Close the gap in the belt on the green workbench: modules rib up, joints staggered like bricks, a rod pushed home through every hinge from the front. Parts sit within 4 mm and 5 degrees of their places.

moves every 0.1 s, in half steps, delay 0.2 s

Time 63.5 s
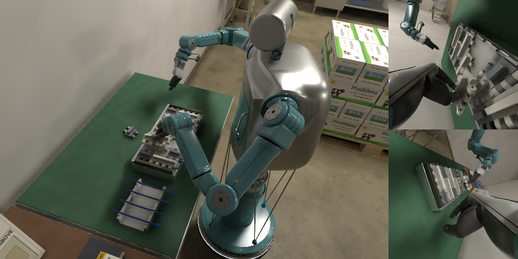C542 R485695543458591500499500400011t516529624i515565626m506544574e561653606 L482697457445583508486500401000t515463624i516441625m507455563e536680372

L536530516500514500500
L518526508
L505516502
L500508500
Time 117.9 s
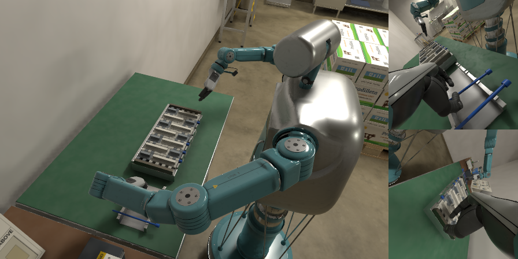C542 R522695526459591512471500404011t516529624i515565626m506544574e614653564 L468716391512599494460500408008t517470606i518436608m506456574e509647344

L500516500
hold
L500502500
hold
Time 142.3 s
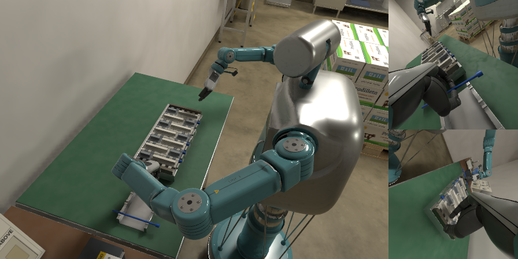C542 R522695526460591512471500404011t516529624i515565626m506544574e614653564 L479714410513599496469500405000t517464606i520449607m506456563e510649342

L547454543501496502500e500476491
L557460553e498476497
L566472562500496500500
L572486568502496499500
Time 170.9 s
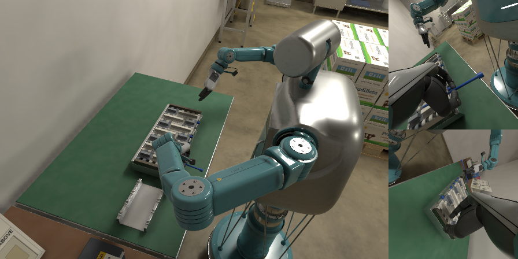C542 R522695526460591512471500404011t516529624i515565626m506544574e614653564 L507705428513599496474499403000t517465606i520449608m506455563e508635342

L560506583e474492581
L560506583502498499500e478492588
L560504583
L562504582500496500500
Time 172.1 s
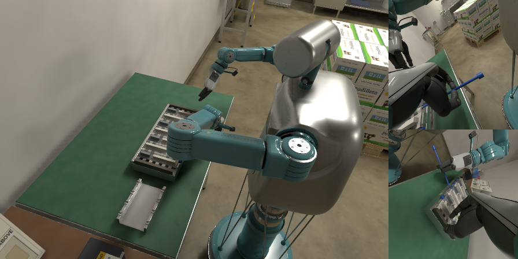C542 R522695526460591512471500404011t516529624i515565626m506544574e614653564 L542714478512599497479499402000t517465606i520449608m506455563e502640394

L491508505500498500500
L494502501
hold
hold
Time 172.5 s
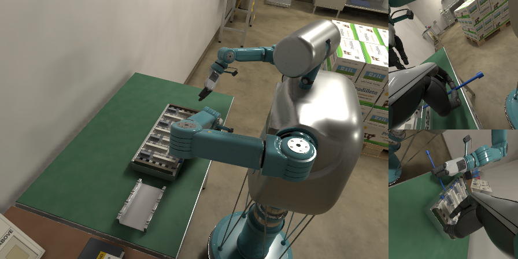C542 R522695526460591512471500404011t516529624i515565626m506544574e614653564 L541718481512599497479500402000t518465606i520449608m506455563e504643398

hold
hold
L498498501501500502500
L495496503501498502500
L492494502501498502500
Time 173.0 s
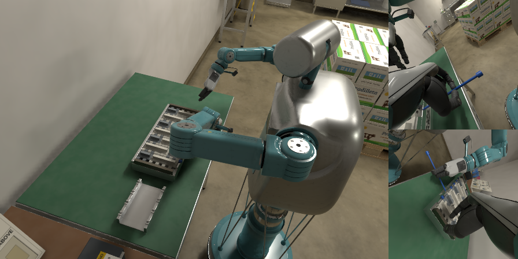C542 R522695526459591512471500404011t516529624i515565626m506544574e614653564 L541718481512599497480500402000t518465606i520449608m506455563e504643398

L492494502499498503500
L496496500499498503500
hold
L500500500
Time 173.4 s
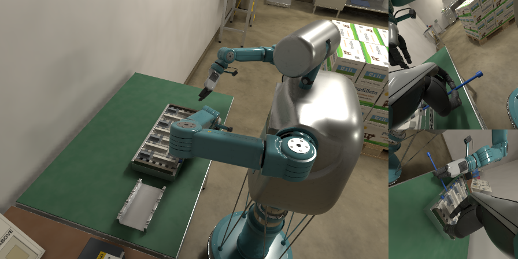C542 R522695526459591512471500404011t516529624i515565626m506544574e614653564 L540717482510599497481499402000t518465606i520449608m506455563e504642397

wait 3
L497502502
L495502503
L490500503
L489500504
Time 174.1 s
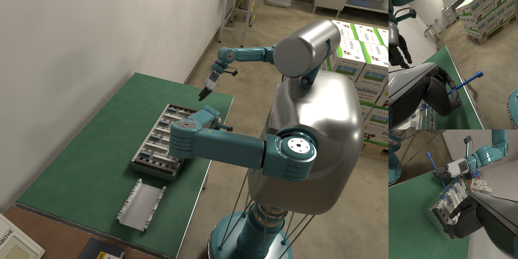C542 R522695526459591512471500404011t516529624i515565626m506544574e614653564 L539717482510599497481499402000t518465606i520449608m506455563e504642398

L488500502
L490500503502500499500
hold
hold
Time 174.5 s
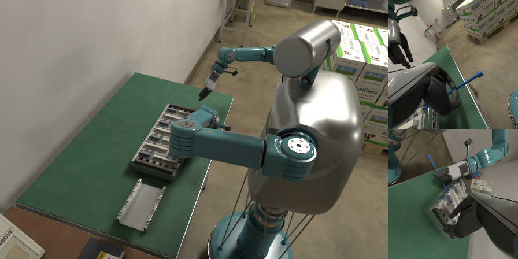C542 R522695526459591512471500404011t516529624i515565626m506544574e614653564 L537718482510599497481499402000t518465606i520449608m506455563e504642398

L498500501
L494500501
L490500503
L484500504
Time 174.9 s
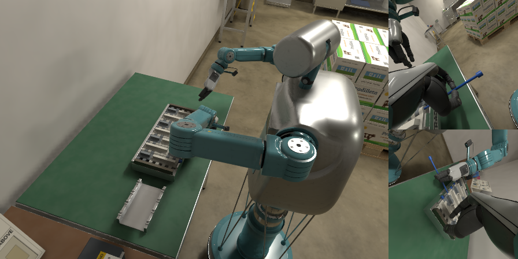C542 R522695526459591512471500404011t516529624i515565626m506544574e614653564 L536718483510599498481500402000t518465606i520449608m506455563e503642397

L478500505
L474500507
L474500507e500496504
L476500506500502500500
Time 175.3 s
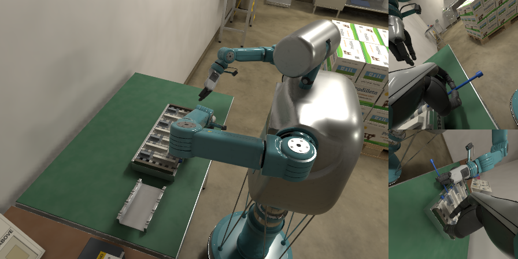C542 R522695526459591512471500404011t516529624i515565626m506544574e614653564 L533718484510599498481500402000t518465606i520449608m506455563e503642397

L476498506
L481500506
L486500503
hold
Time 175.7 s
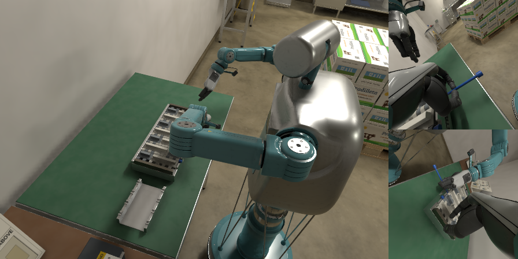C542 R522695526459591512471500404011t516529624i515565626m506544574e614653564 L528717485510599498480500402000t518465606i520449608m506455563e503642398

L498500501
hold
hold
L498500501i500504498
L496500500t500499499i500501499
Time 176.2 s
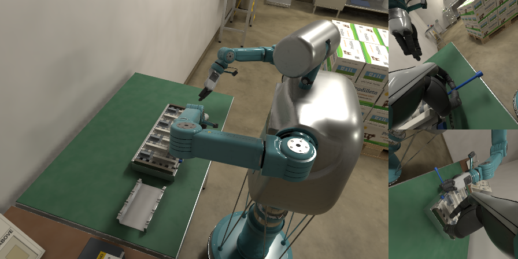C542 R522695526459591512471500404011t516529624i515565626m506544574e614653564 L526718486510599498480500402000t518465606i520449608m506455563e504643398

Lt500501500i500499500
L497500499t500502500i500499500
L505500497t500502500i500498500
L517500493499502503500t500503500i500498500
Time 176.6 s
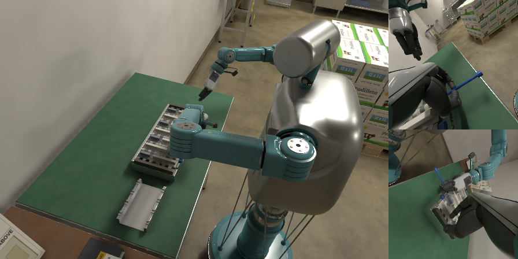C542 R522695526459591512471500404011t516529624i515565626m506544574e614653564 L525718486510599498480500402000t518466606i520447608m506455563e504643398

L533500489500504504500t500506501i500492500m500500502
L550500486501506506500t499510501i499486500m500501506e501480506
L564500483502508508500t499509500i498486500m500502507e501484506
L572502478502510508500t499505500m500501507e501496506
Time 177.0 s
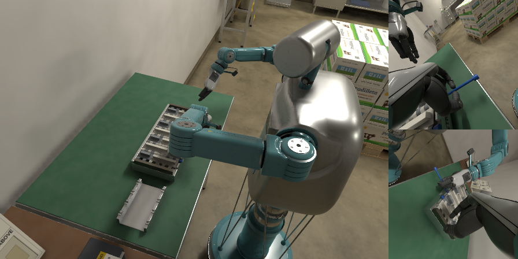C542 R522695526459591512471500404011t516529624i515565626m506544574e614653564 L530718484508600498479500402006t518470607i520443608m506455564e503642398

L568504478502508508500t499500500i498496500m500500505
L557502482501506506500t500498500m500499504
L540500489500504504500
L527500494
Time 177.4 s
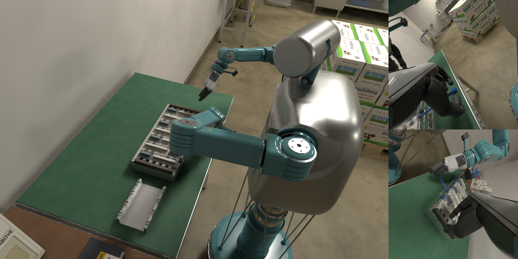C542 R522695526460591512471500404011t516529624i515565626m506544574e614653564 L544718480502600499473500404018t517477607i517431608m506457572e504641399

L512500498501502502500
hold
hold
hold
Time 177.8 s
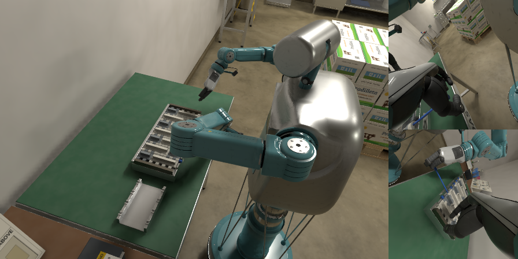C542 R522695526459591512471500404011t516529624i515565626m506544574e614653564 L549718479500600500471500404017t517476607i517431608m506456574e504644399

hold
L500502504t500495500i500505500
L499502510
L494502515
L490502519i500502500
L480502518500500504500t500501500
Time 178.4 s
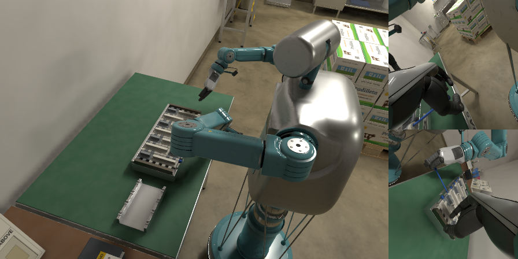C542 R522695526459591512471500404011t516529624i515565626m506544574e614653564 L549718480500600500471500404012t517472607i517434608m506456574e504644400

L472500515502500508500t500501499i501503499m500500499
L464496513504500511500t500500499i500501500m500500501
L456496515505500518500i500502499m499500500e500486504
L451496518505500522500t500498500i500499500m500500501
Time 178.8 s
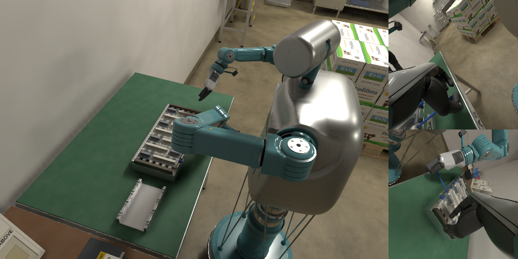C542 R522695526459591512471500404011t516529624i515565626m506544574e614653564 L544718484496600501471500404010t517471606i518437608m506456574e505642402

L449498519507500526500
L445498517507500526500
L447498516509500525500
L451498515507500521500
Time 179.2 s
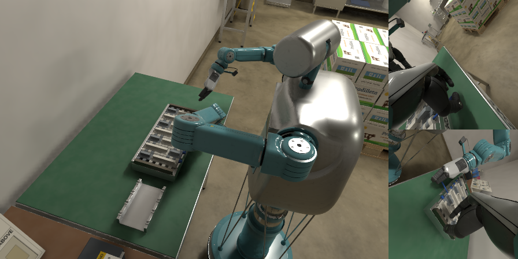C542 R522695526459591512471500404011t516529624i515565626m506544574e614653564 L534718487482598505471499404008t517470606i518437608m506456574e505640403

L457500513505500518500
L465498510503500514500
L474500507
L484500504502500503500
